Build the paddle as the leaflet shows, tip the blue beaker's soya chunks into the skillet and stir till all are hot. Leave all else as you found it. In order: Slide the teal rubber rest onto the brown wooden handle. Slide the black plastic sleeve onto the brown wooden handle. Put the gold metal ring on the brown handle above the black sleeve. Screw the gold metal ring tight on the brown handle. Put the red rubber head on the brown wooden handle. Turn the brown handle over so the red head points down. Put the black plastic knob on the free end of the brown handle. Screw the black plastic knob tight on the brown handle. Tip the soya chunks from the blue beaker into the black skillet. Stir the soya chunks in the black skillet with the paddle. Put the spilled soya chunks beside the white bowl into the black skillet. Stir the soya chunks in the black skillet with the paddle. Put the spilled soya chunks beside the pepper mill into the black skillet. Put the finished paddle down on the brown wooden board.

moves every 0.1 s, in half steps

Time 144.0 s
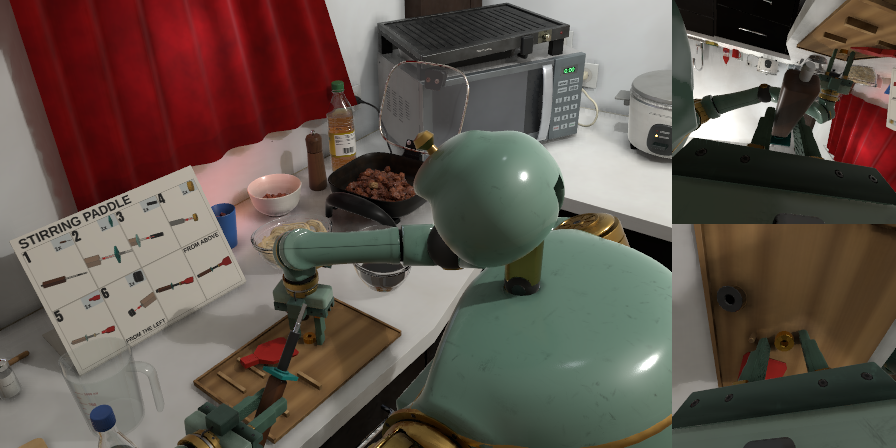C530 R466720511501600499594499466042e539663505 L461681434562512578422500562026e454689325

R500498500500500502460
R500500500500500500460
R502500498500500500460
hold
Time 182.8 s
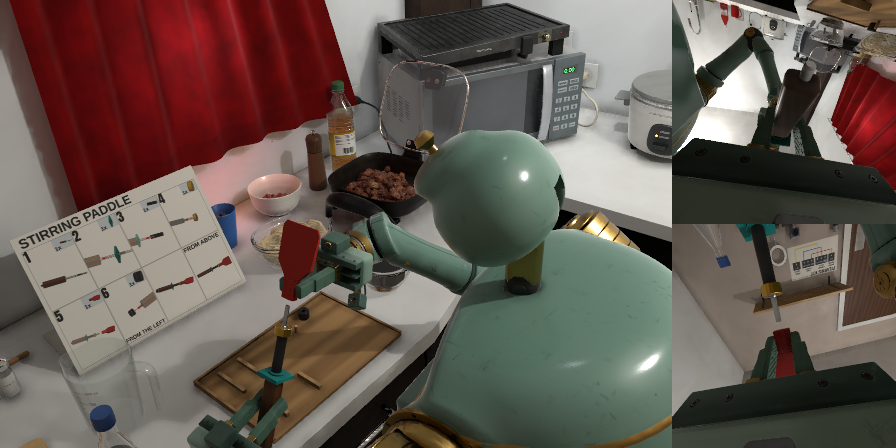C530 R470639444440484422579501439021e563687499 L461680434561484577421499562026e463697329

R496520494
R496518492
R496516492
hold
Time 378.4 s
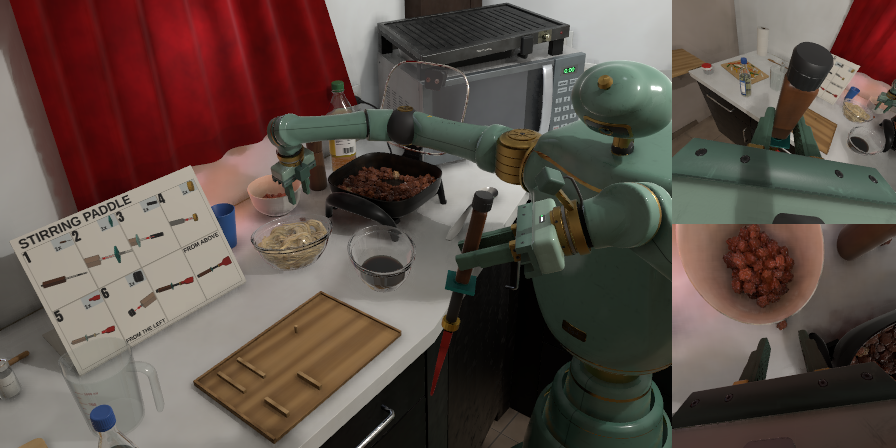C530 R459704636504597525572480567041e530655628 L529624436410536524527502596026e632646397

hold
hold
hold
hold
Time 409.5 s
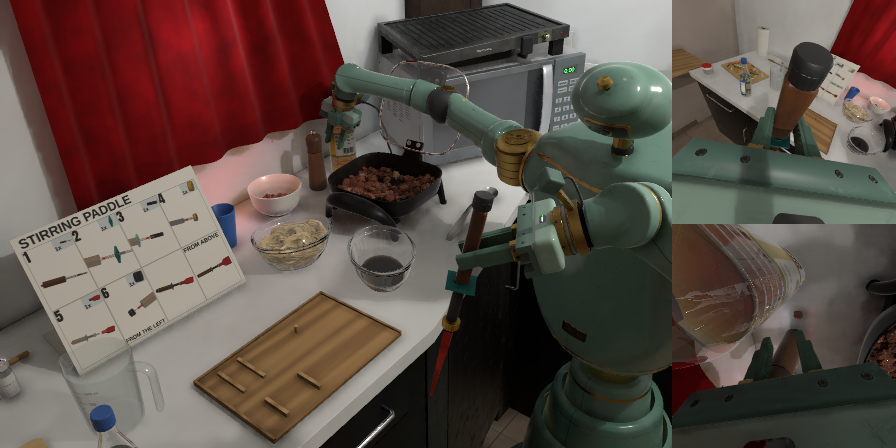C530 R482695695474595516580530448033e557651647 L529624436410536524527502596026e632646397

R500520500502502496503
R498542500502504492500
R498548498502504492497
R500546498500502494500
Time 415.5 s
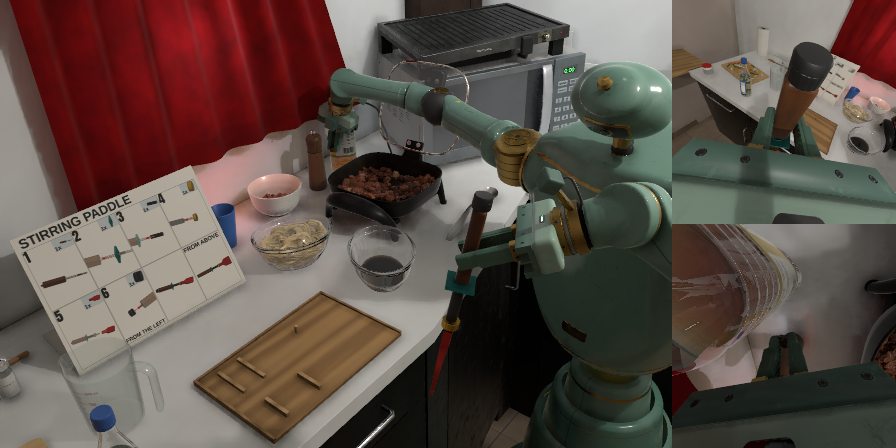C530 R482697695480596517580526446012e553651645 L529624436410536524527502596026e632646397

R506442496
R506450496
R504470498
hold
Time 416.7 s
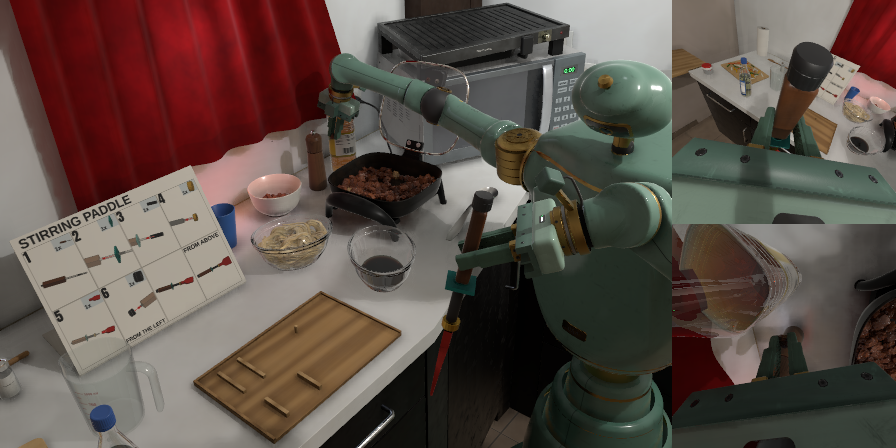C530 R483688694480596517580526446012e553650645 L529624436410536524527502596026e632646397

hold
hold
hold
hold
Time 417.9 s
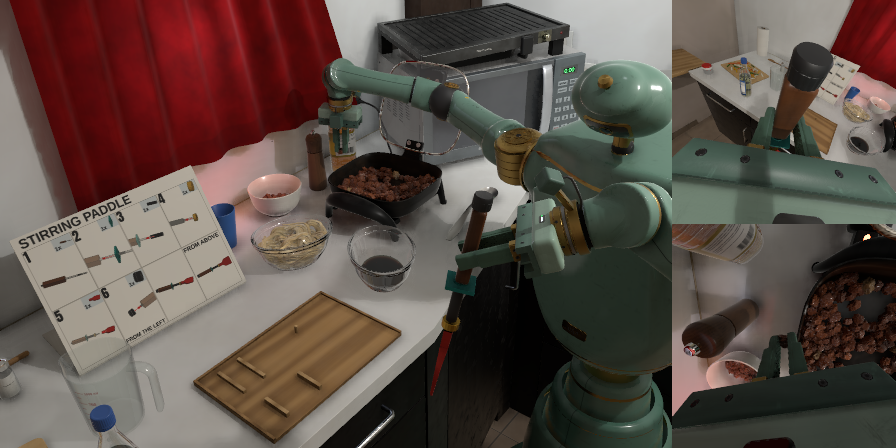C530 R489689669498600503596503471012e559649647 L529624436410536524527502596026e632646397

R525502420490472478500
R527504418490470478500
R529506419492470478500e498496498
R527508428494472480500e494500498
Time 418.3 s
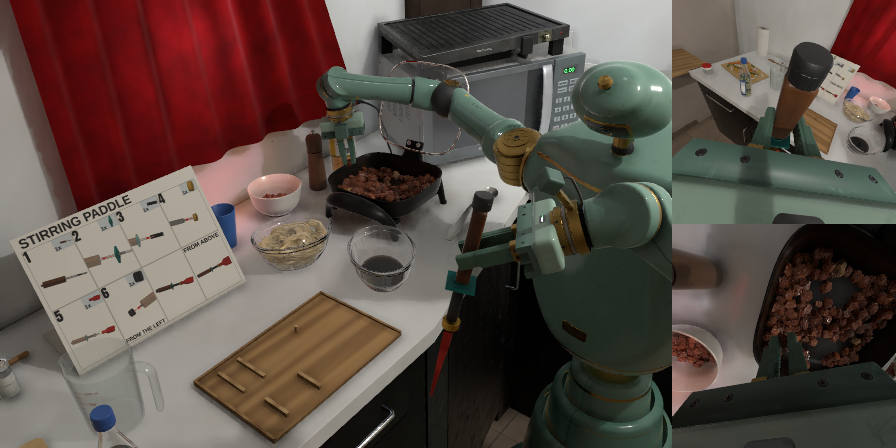C530 R493690654511599499599489490012e559647647 L529624436410536524527502596026e632646397

R521512438494476482500
R515524458494484488500
R510536476496490492500
R504540490
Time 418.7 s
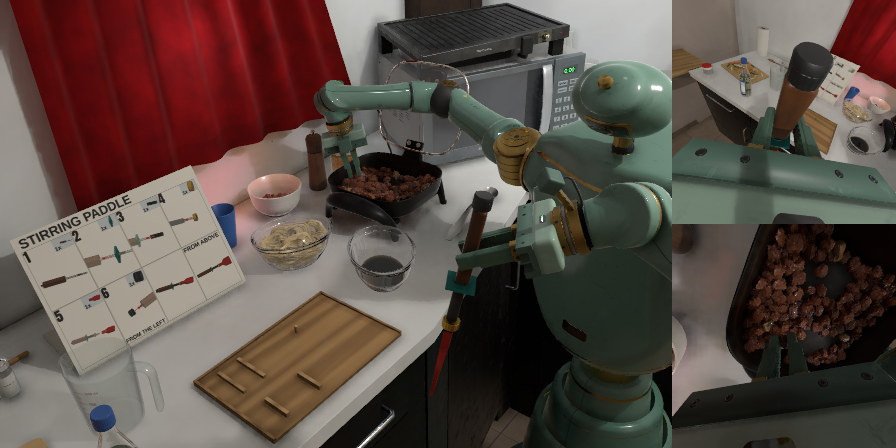C530 R497697644521598498598479504012e559647647 L529624436410536524527502596026e632646397

R502538496498500500513
R502524500
R502508502500500500500
hold
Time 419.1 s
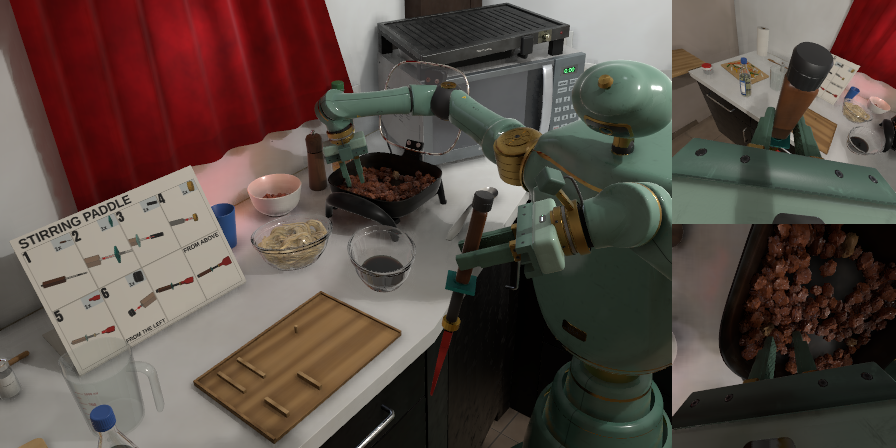C530 R497701644521598497598479503025e559649647 L529624436410536524527502596026e632646397

R500498500
hold
hold
hold
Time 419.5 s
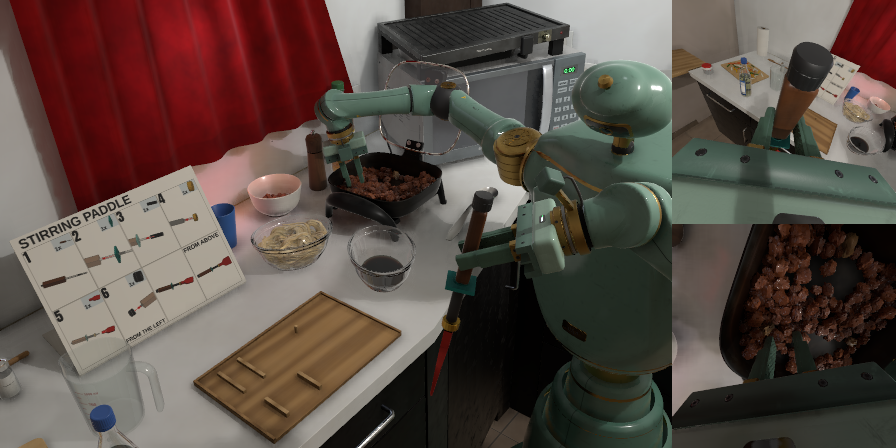C530 R497701644521598497598479503025e559649647 L529624436410536524527502596026e632646397

R502472500500500500503
R500448500500498502507
R494444494502492504500
R488452488502484506503
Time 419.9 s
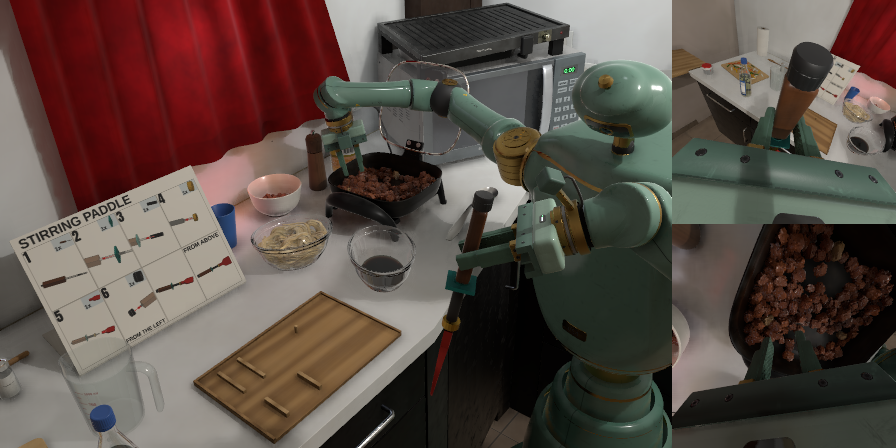C530 R496691643519598499598481507035e558647647 L529624436410536524527502596026e632646397

R478468482504474508500
R472482476506468510503e484518494
R468490473506464512500e478518492
R468490473506464514503
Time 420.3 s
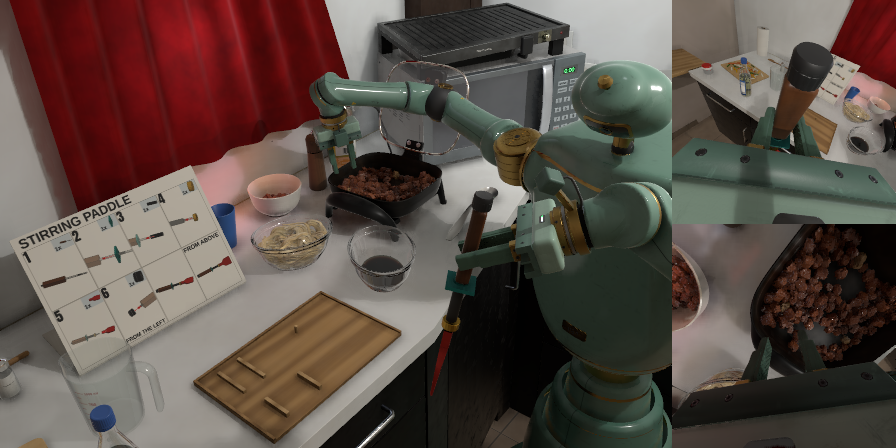C530 R490688639512599505595487527038e555649645 L529624436410536524527502596026e632646397

R468490473506464512500
R468490473506464512500
R468490473506464514500
R469490471506464514506
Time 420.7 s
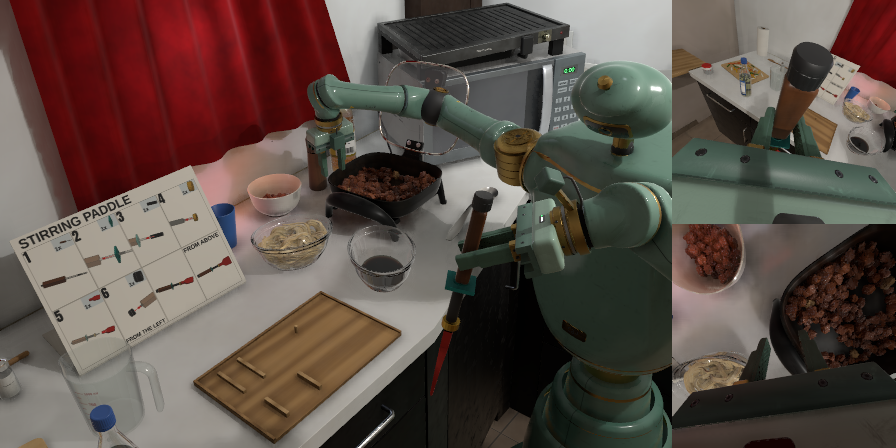C530 R482685632498599513584495554047e551650644 L529624436410536524527502596026e632646397

R473490466506464514500
R475488462504466514503
R479486456504466514500
R485486448504464512506
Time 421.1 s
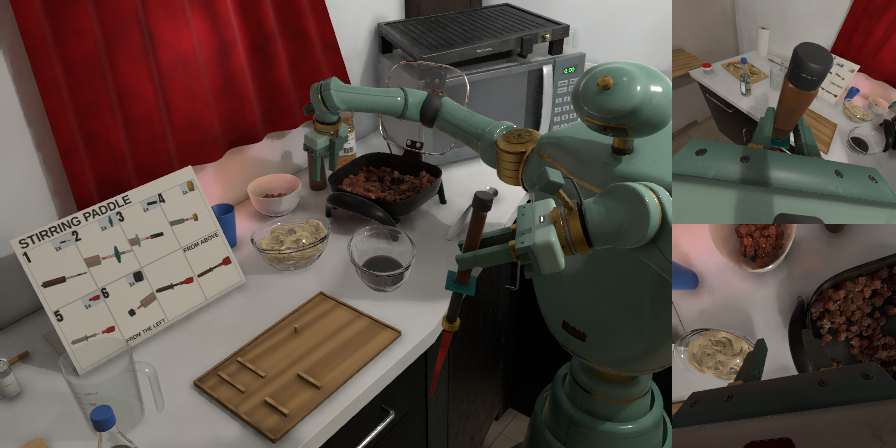C530 R477683623485598514567499575056e549651643 L529624436410536524527502596026e632646397

R497484434504464512500
R511482420504464512505
R526482408502468510500
R538484401500472508505
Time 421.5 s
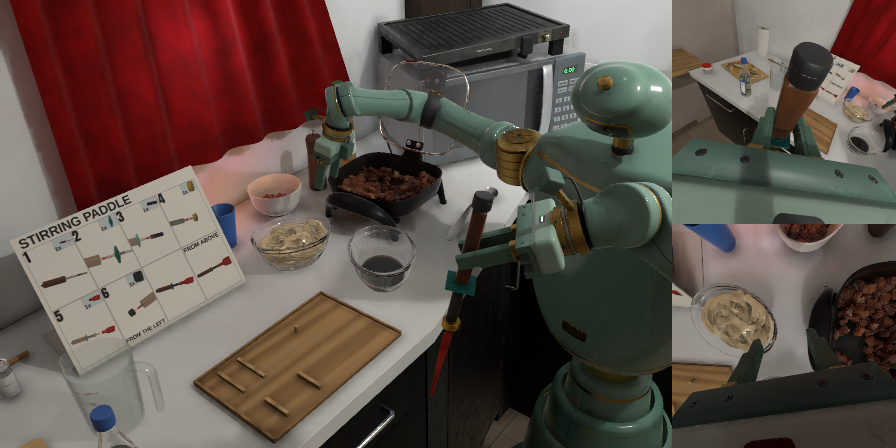C530 R480679604474596512546502589066e548651642 L529624436410536524527502596026e632646397

R542484397500474508500
R544482397500474508505
R544482397500476506500
R544484397500476506505
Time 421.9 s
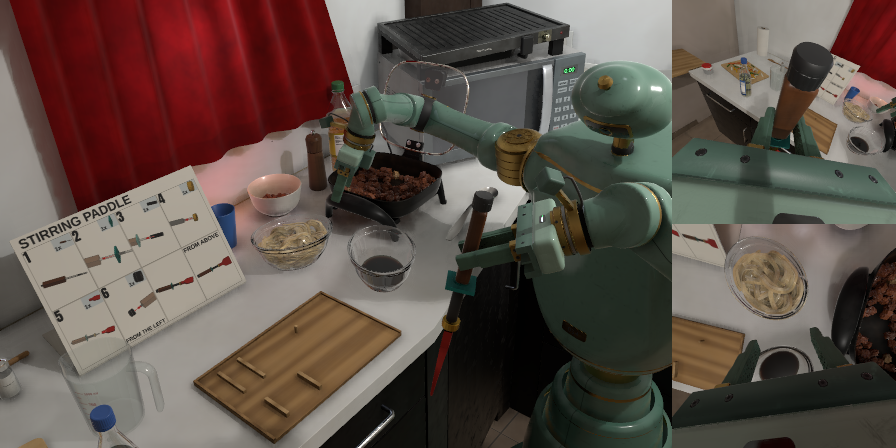C530 R489675582466594507528503596076e542652638 L529624436410536524527502596026e632646397

R544484395500474506500e443504457
R544482395500474506505e443496449 Le500498500
R544482395500474506500e439492439
R544482395500474506505e439486429
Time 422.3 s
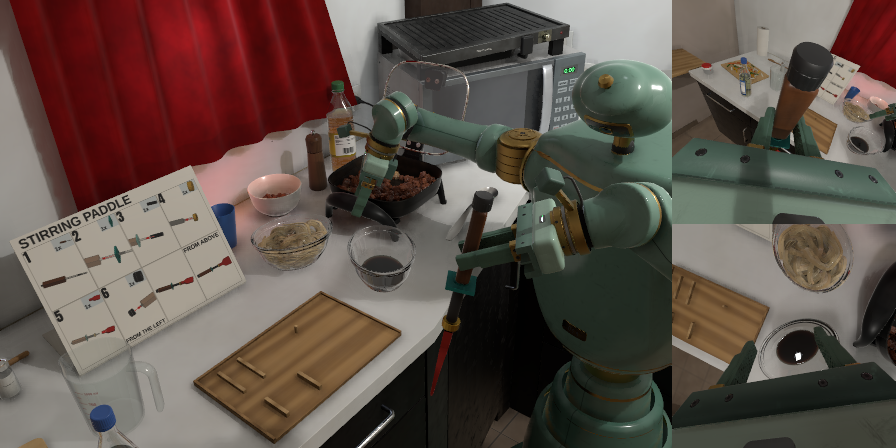C530 R498671559459591500508503600086e529652628 L529624436410536524527502596026e632646397

R544484395500474506500e445474427
R544482397500474506505e453460425
R546482397500474506500e459452421
R546480395500474508505e464450413 Le500500500
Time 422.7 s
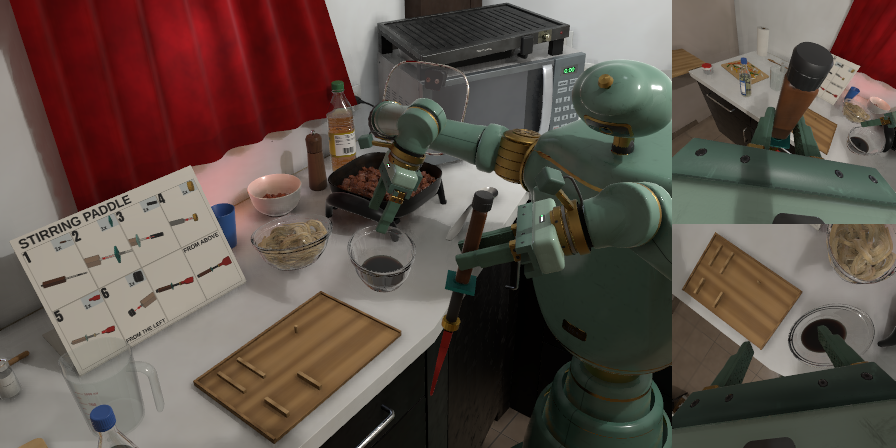C530 R507668537455589493488501599096e519644611 L529624436410536524527502596026e632646397

R544480395500474508500
R542482399500476506500
R535484417498480504500
R527488438498484504500
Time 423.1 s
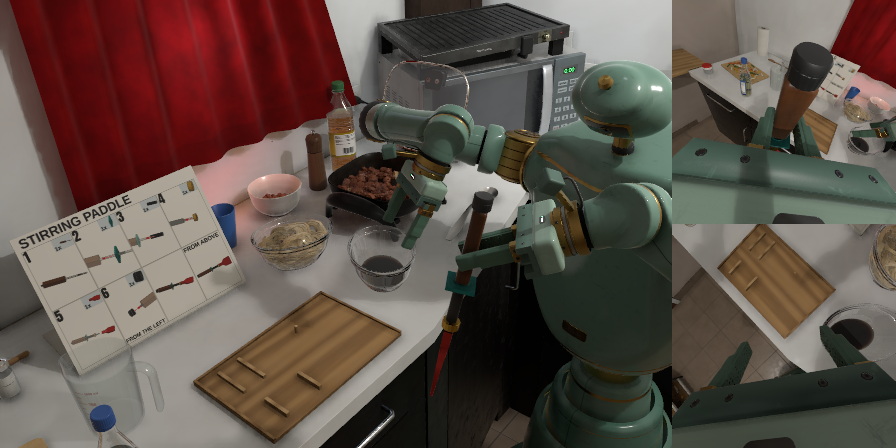C530 R515664517452587487472500596096e513636591 L529624436410536524527502596026e632646397

R515494466498490502500
R506498490498496500505
hold
hold
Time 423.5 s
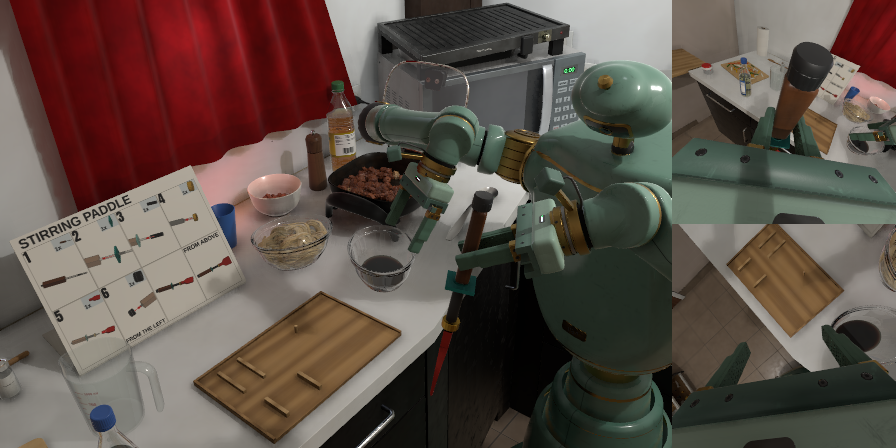C530 R516664515452587485469500595101e512635587 L529624436410536524527502596026e632646397

hold
hold
hold
R500498500500500500503
R502500502
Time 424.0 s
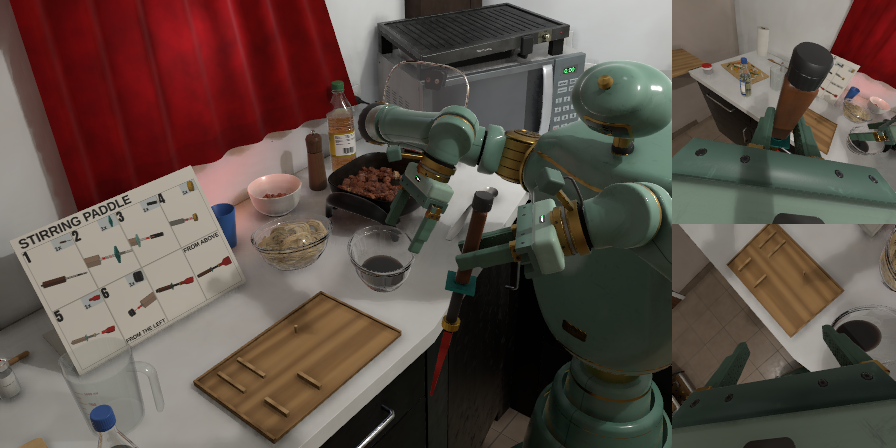C530 R516664514452587485469500595104e512635587 L529624436410536524527502596026e632646397

R502500502500500500494
hold
hold
hold
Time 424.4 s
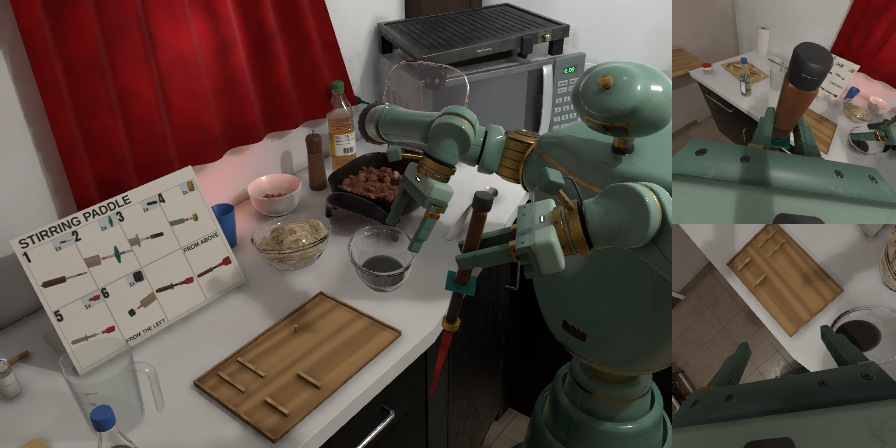C530 R516664515452587485469500595098e512635587 L529624436410536524527502596026e632646397

hold
B500500498
B501502489
B503504477
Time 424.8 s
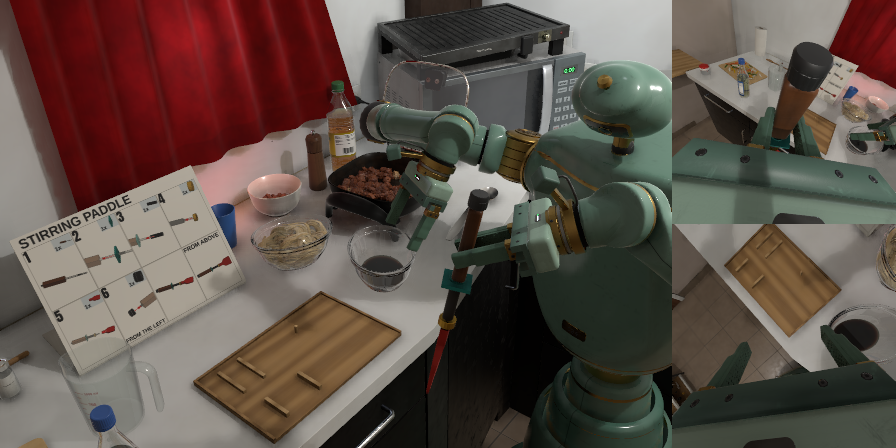C530 R516664517452587486472500596098e513635589 L527624438410536526529502596026e630646397

B504506465
B505508454
B507510444
B508512436
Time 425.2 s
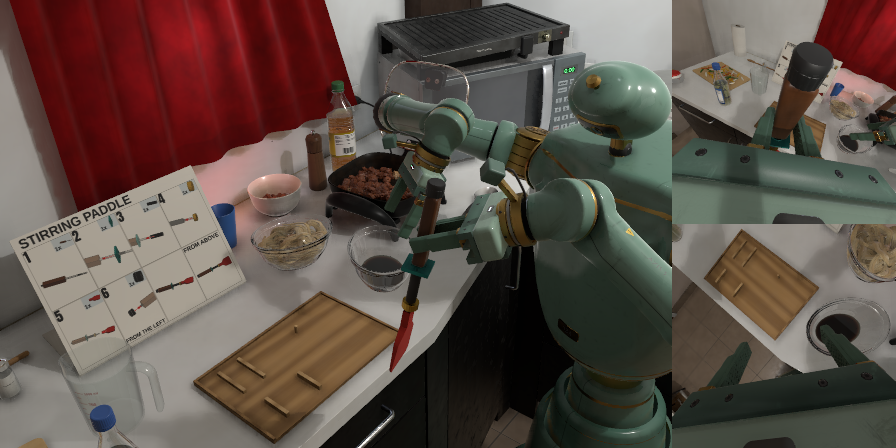C530 R515664530450587493486500599098e521635600 L514624451415536539543502590026e612646395

B509513430
B509513425
B510513422
B510513422
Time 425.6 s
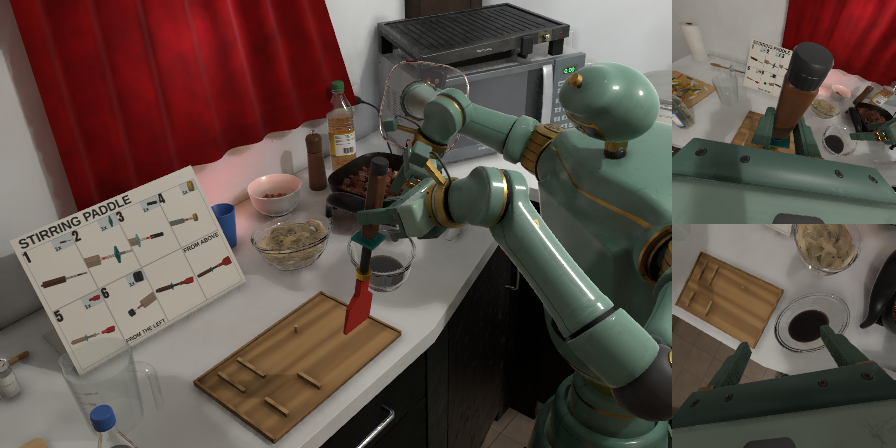C530 R516664550450587504509500600098e538635617 L497624473426536557562502578026e581646396

B509513425
B509513429
B508512434
B507510441
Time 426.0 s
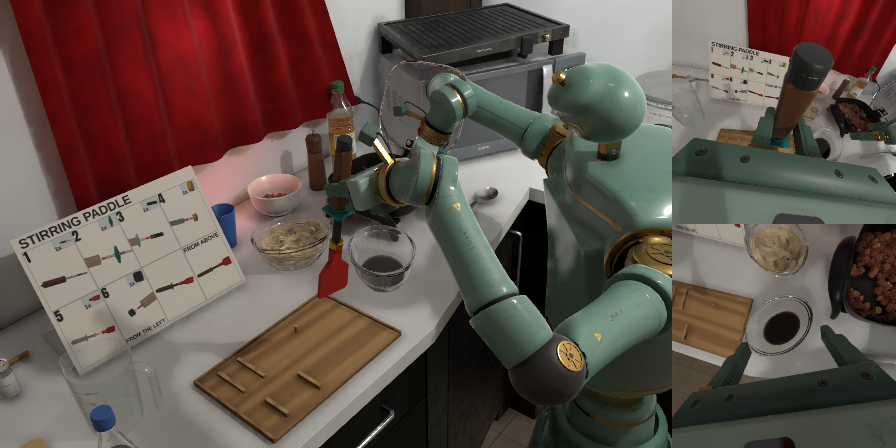C530 R522664568452587514529500596098e557635629 L487624497440536571577502564026e552646405

B506508451
B505507461
B503505473
B502503486
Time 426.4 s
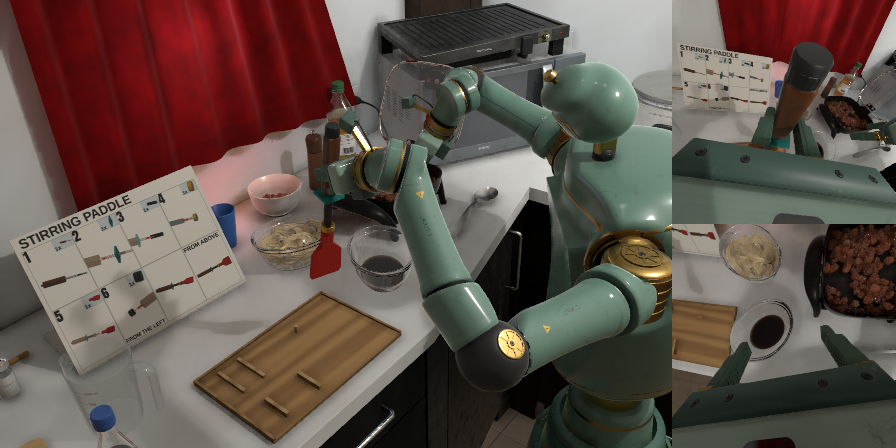C530 R526664577454587519539500592098e569635635 L484624509447536577583502556026e537646412

B501501493
B500499489
B500498478
B500498466
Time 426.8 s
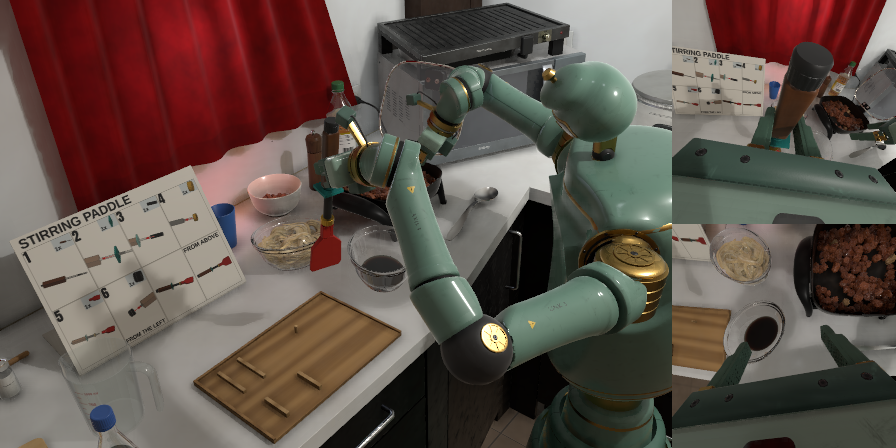C530 R529664582455587522544500590098e574635637 L484624517451536580586502551026e532646416

B501497456
B501497446
B501497437
B501496431
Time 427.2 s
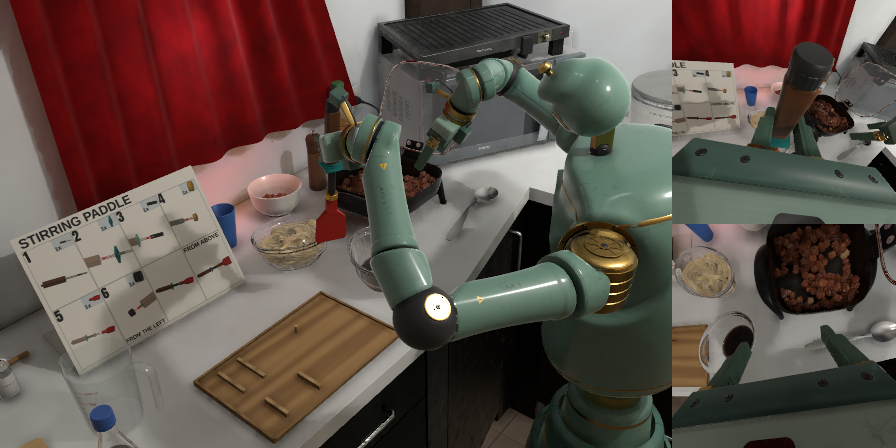C530 R542664600459587529558500581098e594635645 L486624543466536587593502536026e518646434

B501495426
B501495423
B501496422
B501496423
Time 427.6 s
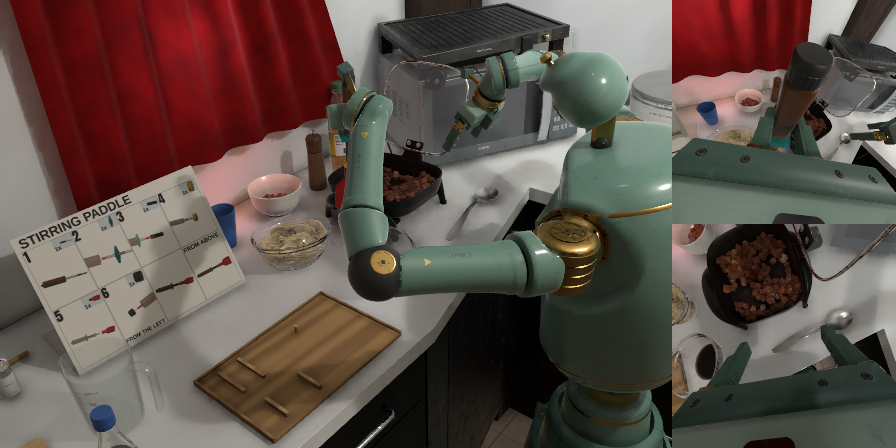C530 R564664619467587538575500566098e625635652 L497624577487536592599502513026e503646463

B501495426
B501496431
B500497438
B500497446
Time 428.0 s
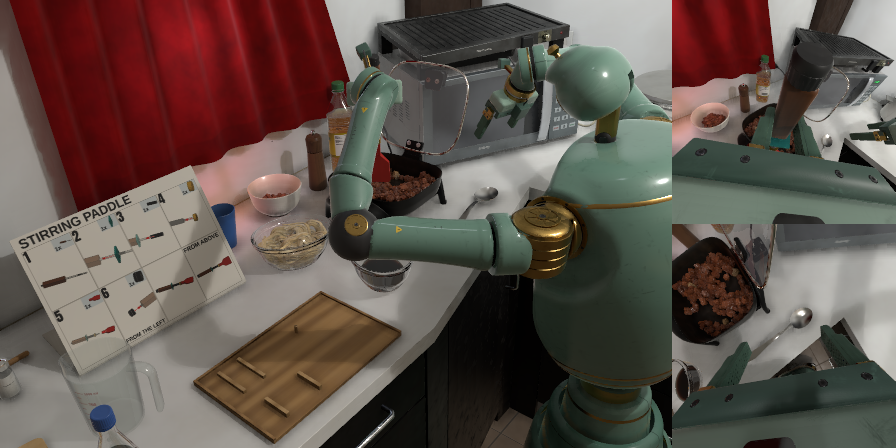C530 R584664631474587543586500551098e654635651 L511624601503536593600502495026e495646492

B501497456
B501498467
B500499479
B500499490
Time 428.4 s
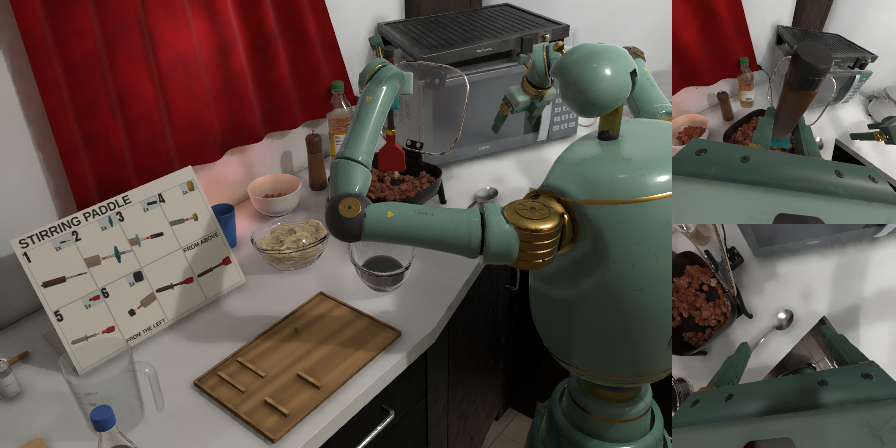C530 R597664636479587545591500542098e668635648 L521624614513536592599502485026e493646507

hold
hold
hold
L492512526492496500500
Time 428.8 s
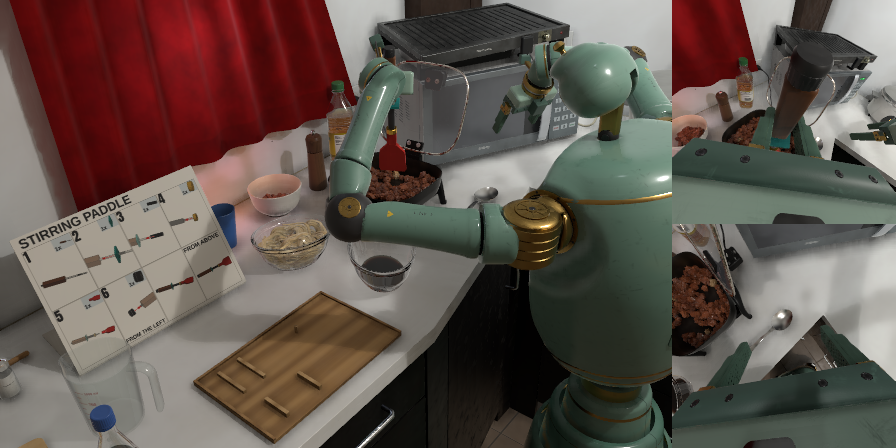C530 R597664636479587546591500541098e669635648 L520624615513537592599502485026e494646508

L483526554482494500500
L479536570476492498500
L479540566478490498500
L485546544486492500500
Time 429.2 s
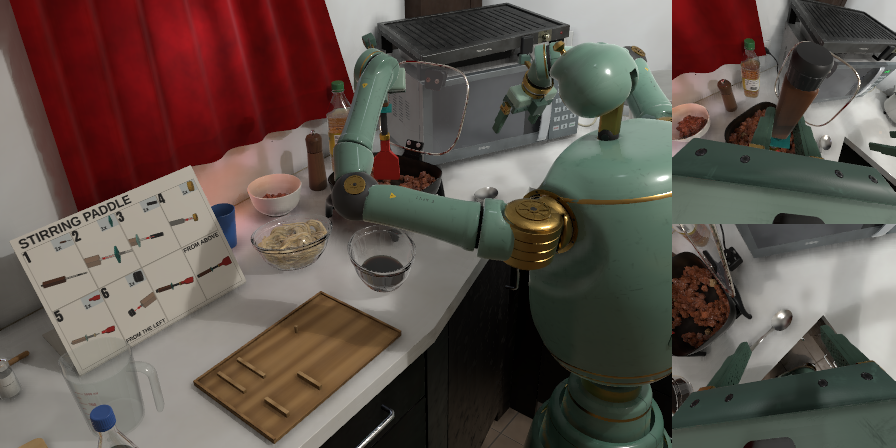C530 R597664636479587546591500541098e669635648 L517632627509550586599500490026e497643520

L492552520492496502500
L496554506
L500552502
L502542504
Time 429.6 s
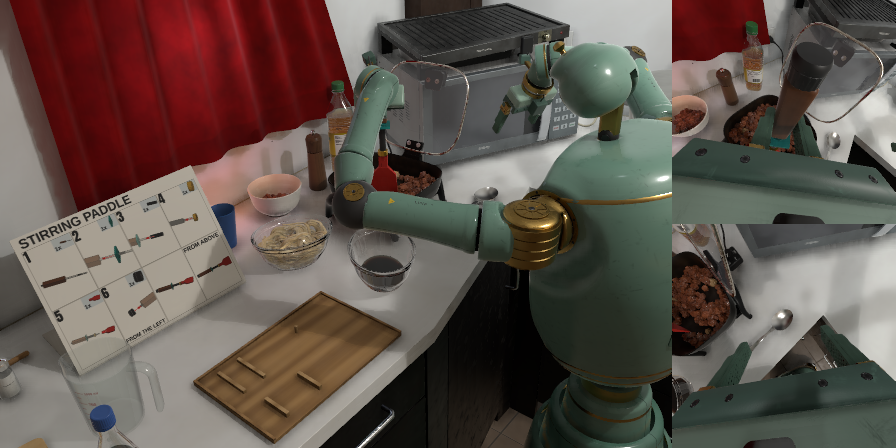C530 R597664636479587546591500541098e669635648 L516643630507553585600501491026e497648522

L502530506
L502524508
L502524508
L502520506
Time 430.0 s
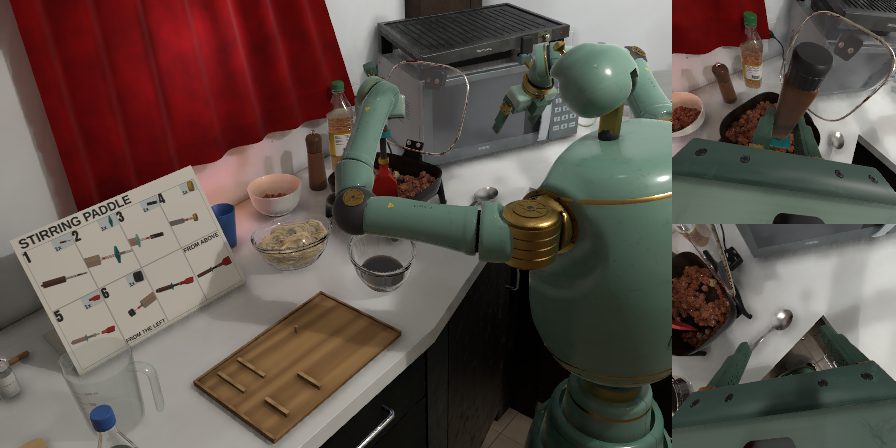C530 R597664636479587545591500541098e669635648 L516650633507553584600500491026e497652522

L502516502
hold
hold
hold
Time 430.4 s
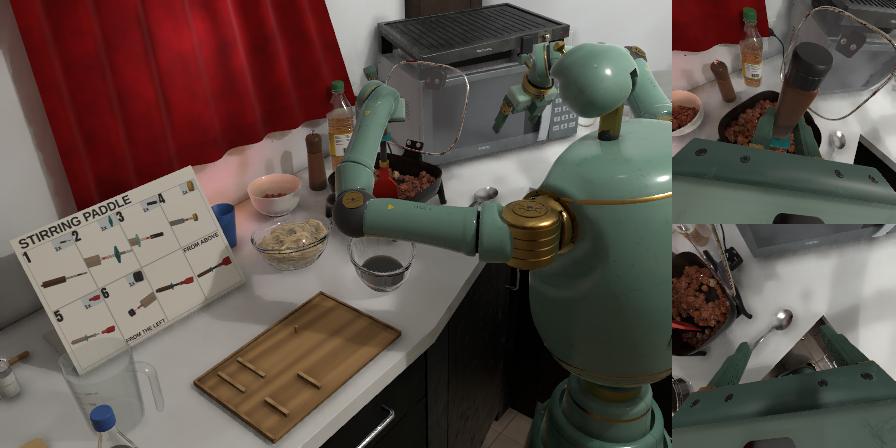C530 R597664636479587546591500541098e669635648 L516652633507553584600500491026e497653522

hold
L500502498
L500504498
hold
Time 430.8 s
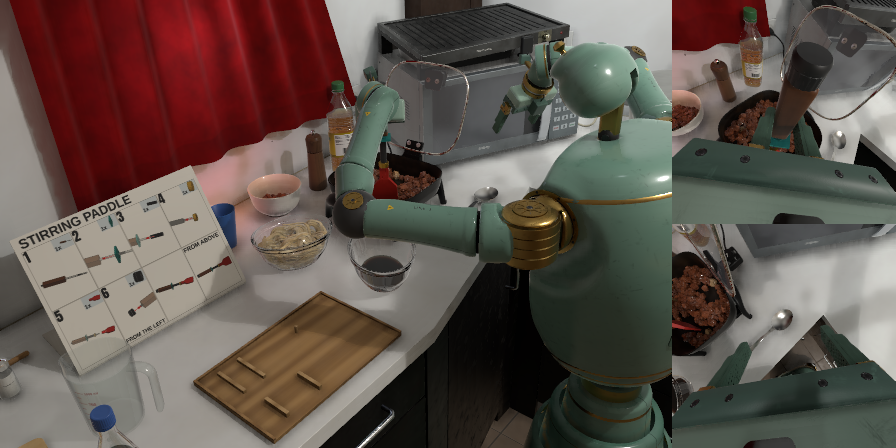C530 R597664636479587546591500541098e669635648 L516653633507553585600500491026e496653522

L502500500
hold
hold
L484498508500514498500
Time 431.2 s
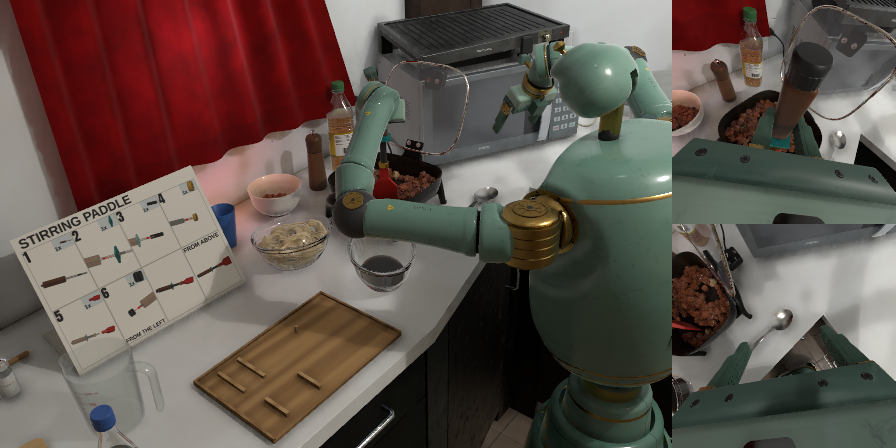C530 R597664636479587546591500541098e669635648 L516653633507553584600501491026e496653522

L468496515500528500500
L460496519500534500500
L464496521502534500500
L466494521502534500500
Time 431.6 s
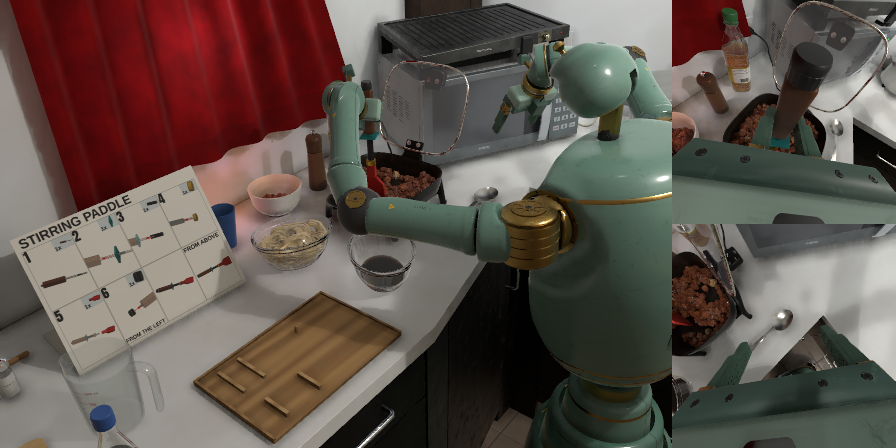C530 R597664636479587546591500541098e669635648 L508653637530553579594499465026e499655528

L466496519502532502500
L466498519502532502500
L468498519500530500500
L480500512500514500500
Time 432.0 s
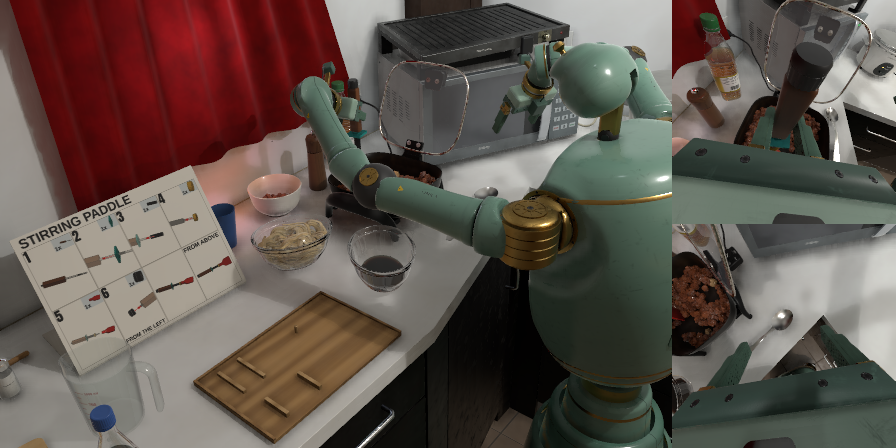C530 R597664636479587546591500541098e669635648 L501652641548553570583499444026e507650542

L494498502502496502500
L508498486502500502500
L524498476500512500500
L536500473500516500500
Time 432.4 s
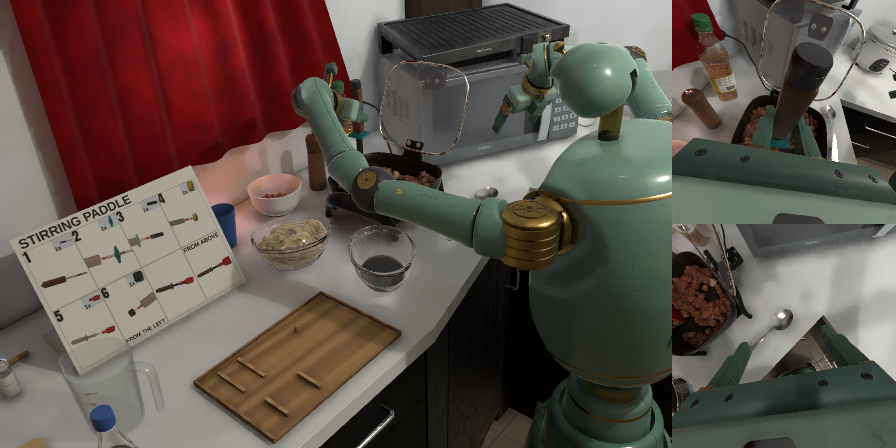C530 R597664636479587546591500541098e669635648 L504652639550553569581500441026e506651541

L538500473500514500500
L535496471
L535496471
L536498473e481512464
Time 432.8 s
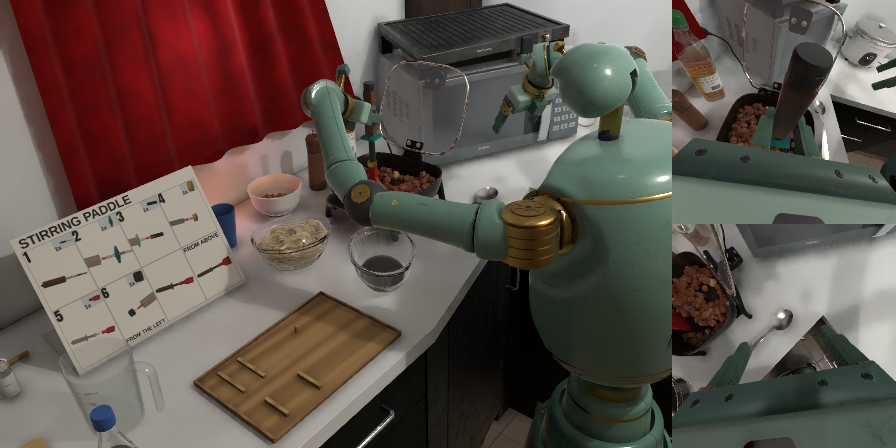C530 R597664636479587545591500541098e669635648 L512652633553553567578500438026e502655535

L536498475500498500500
L538498479498490500500
L536500485498480500500
L530500495500470498500
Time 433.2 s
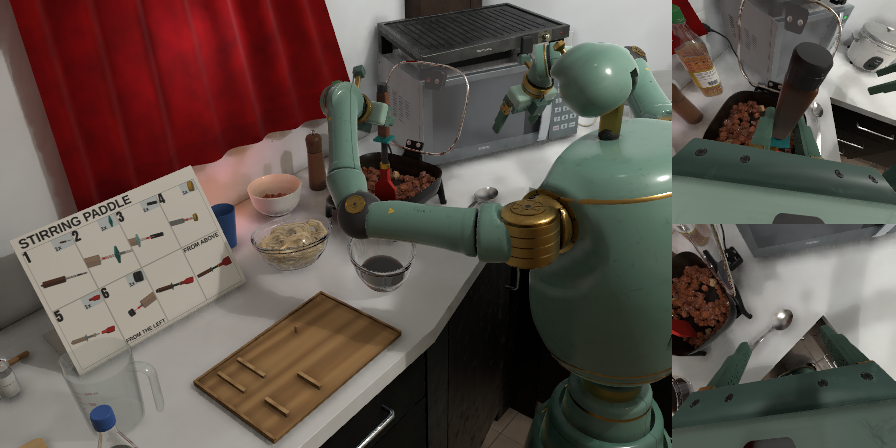C530 R597664636479587545591500541098e669635648 L518652630547553571583501445026e499657527

L524500506500466498500
L520498510500464500500
L518496512500464500500
L516496514500464500500
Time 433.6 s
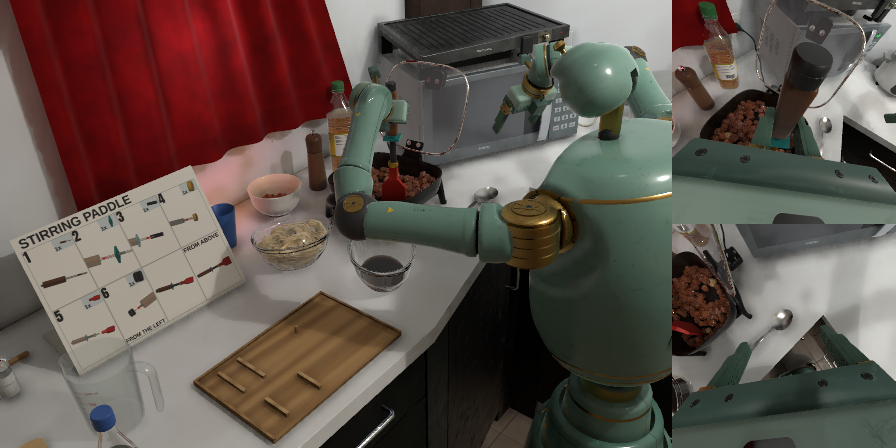C530 R597664636479587545591500541098e669635648 L523653632526553580595500469026e497655523

L514498514500464498500
L514498514500464498500
L516498514500464500500
L516498514500464500500
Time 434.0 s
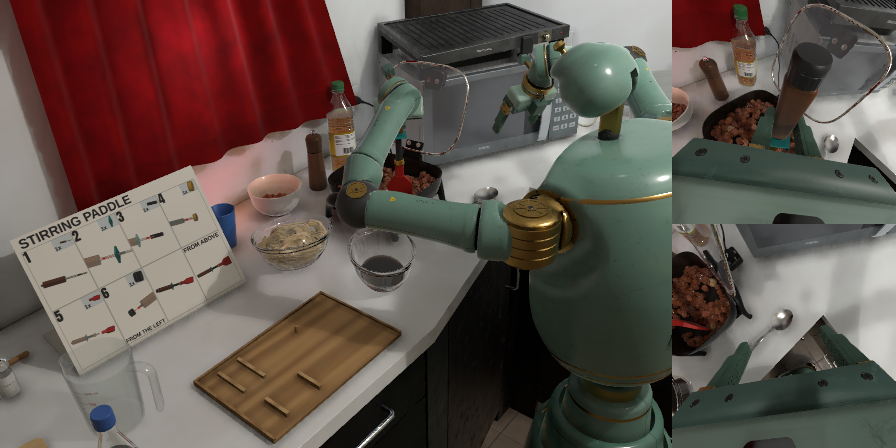C530 R597664636479587546591500541098e669635648 L526653635501553585600500499026e498651526

L516498514500462500500
L516498514500462500500
L518498514502462500500
L516498514502464498500
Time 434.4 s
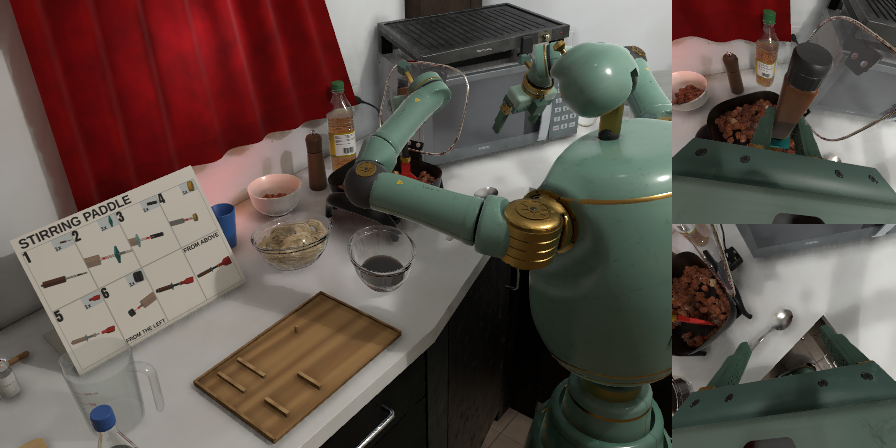C530 R597664636479587546591500541098e669635648 L529652638477553582596501527026e503645534

L514498516502464498500
L514498518500462498500
L514498518500462500500
L514500516502464500500
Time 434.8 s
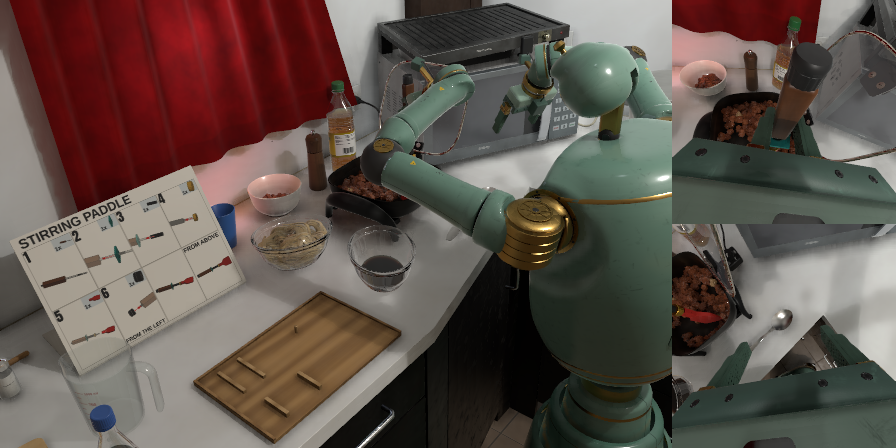C530 R597664636479587546591500541098e669635648 L532652642456553572585500552026e512639545

L512500514502464500500
L502498502502468498500e539474531
L488500488502476498500
L478500476502486498500
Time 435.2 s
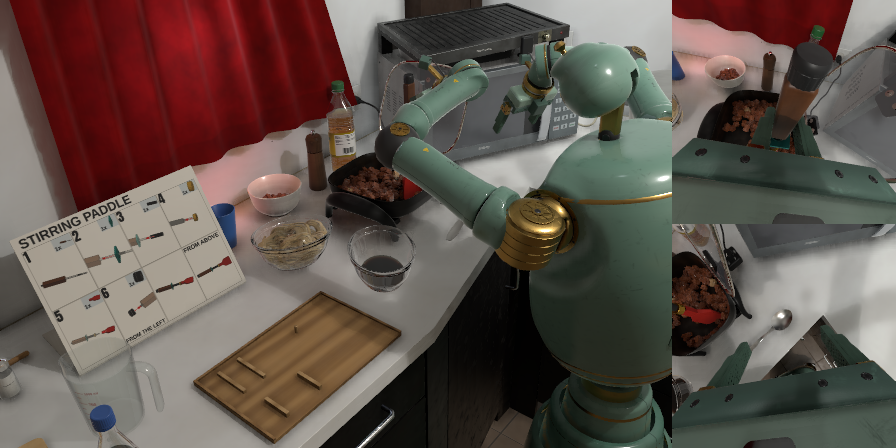C530 R597664636479587545591500541098e669635648 L531652642442553562573500569026e519634551

L471498469
L469498467
L471500469
L471500469
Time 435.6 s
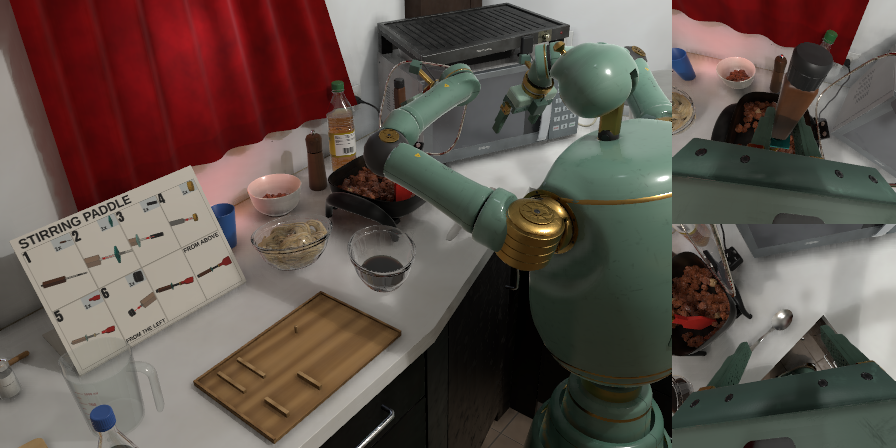C530 R597664636479587545591500541098e669635648 L525652635441553562572499569026e513634546

L471498469
L467500471498508502500
L466500477498518502500
L468500489498526502500
